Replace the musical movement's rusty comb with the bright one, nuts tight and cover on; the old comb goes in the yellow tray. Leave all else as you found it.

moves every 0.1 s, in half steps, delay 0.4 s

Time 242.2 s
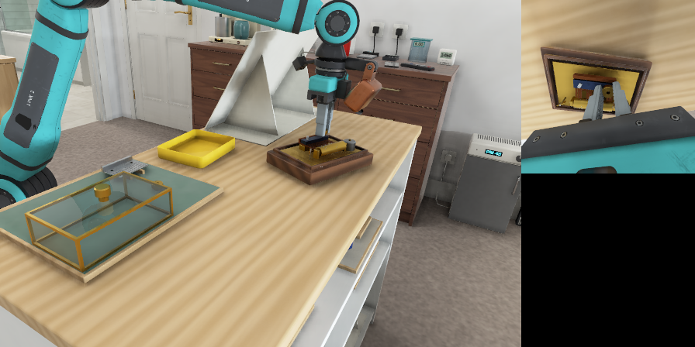C526 R539571449499600500542501591018

R502500501500352500500
R502500501500352500500
R500500500501352498500
R500500500502352499500
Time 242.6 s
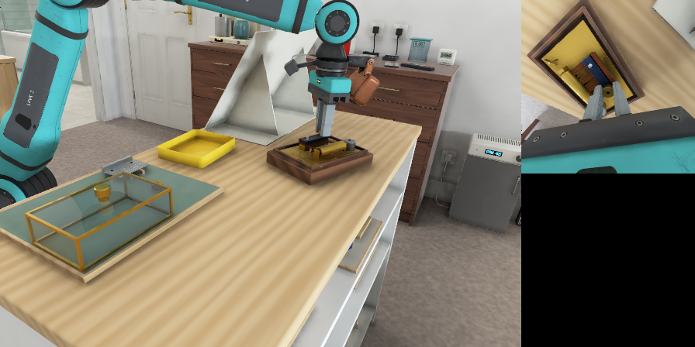C526 R539571449500600500461500592018

R500500500500352500500
R500500500500352502500
R500500502500352502500
R500500502500364500500
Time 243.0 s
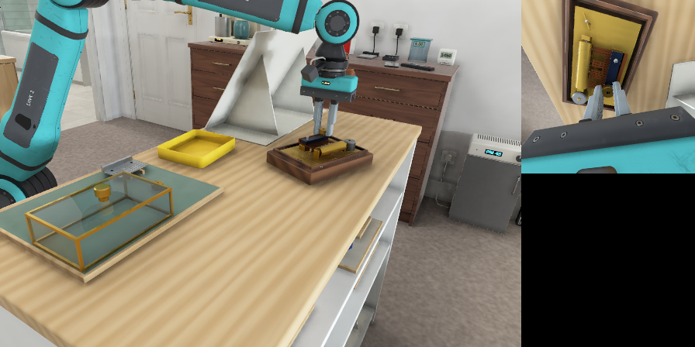C526 R540571449500600499406500533018

R498500504500382500500
R498500503500414500500
R499498501500450500500
R496496501
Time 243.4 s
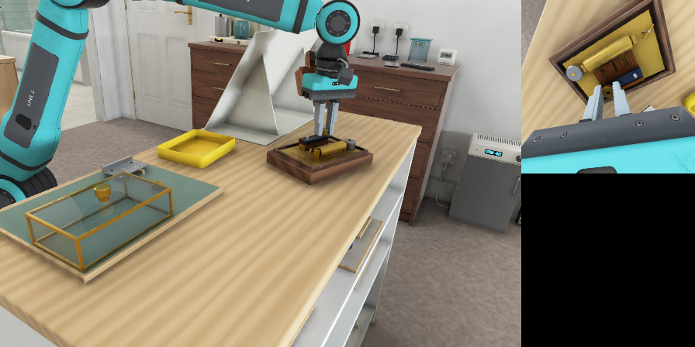C526 R540571449500600500412500452018

R496494501
R496492501
hold
hold
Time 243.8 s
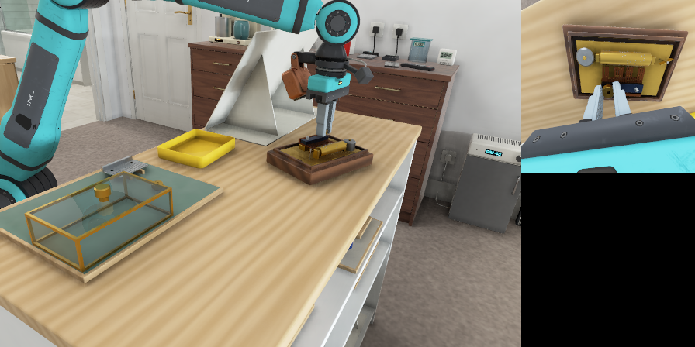C526 R540571449500600500443500418018

hold
hold
R496490501
R493484497501504502500
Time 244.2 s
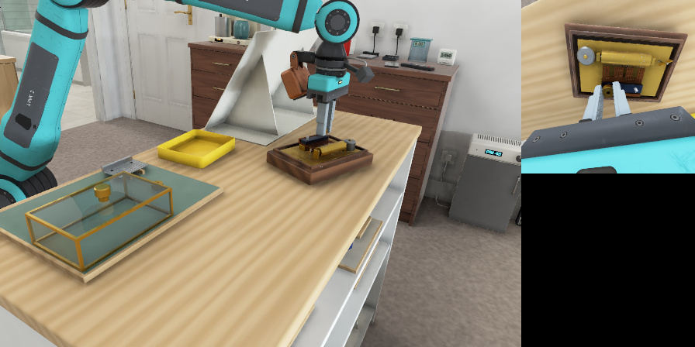C526 R540570449501600499444500417018

R482474483501522502500
R465470463500548500500
R444476437500582500500
R425484417500610500500
R409490407500630500500
R400494409500638500500
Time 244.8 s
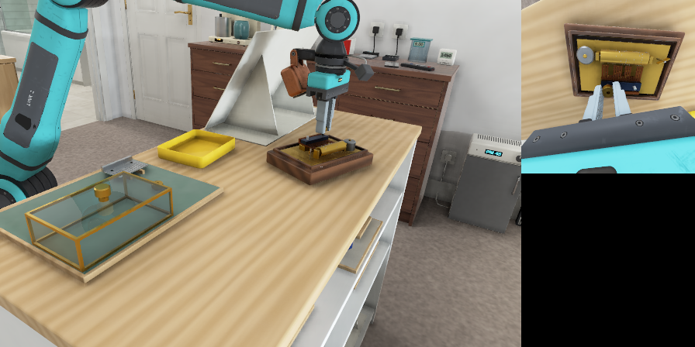C526 R539569448500600500442500419018

R393494414500640500500
R388494418500640500500
R384494422500640500500
R379494429498642500500
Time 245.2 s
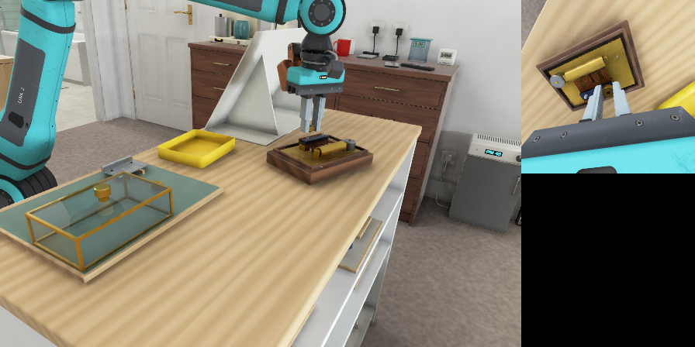C526 R529566437500600500408500461018

R374494438498642501500
R367496448498642501500
R360498458500640500500
R358504463498640499500
